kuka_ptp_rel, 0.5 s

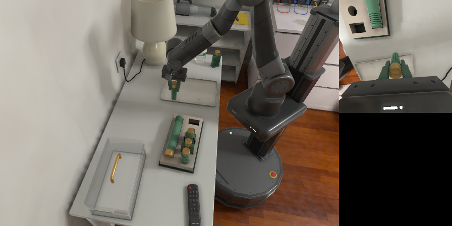R joints 34 36 99 0 46 -76, 381 -299 133, 0 0 -100, 67 -75 0, 28. Torso joints 445. Base. Camera 866 370 945, -36 -52 -77, -83 56 1

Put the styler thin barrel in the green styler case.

PTP_REL {A1 -6.17, A2 -4.34, A3 3.39, A4 0.03, A5 0.98, A6 6.14}
GRIP(0.0)
